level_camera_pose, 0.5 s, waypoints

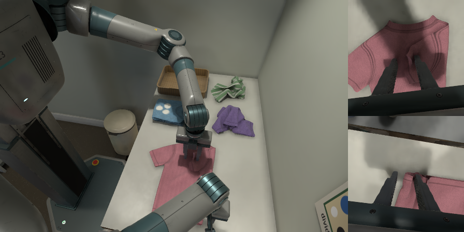R 89 755 197, 0 100 0, -98 0 20, 40. L 69 749 447, 0 100 1, 98 0 -20, 40. Base. Camera 772, -1 74 67, 100 1 0
R522689299500600500402500520040 L517687362500600501598500480040 B500500500

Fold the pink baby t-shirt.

R526689299500600500402500520040 L514688362
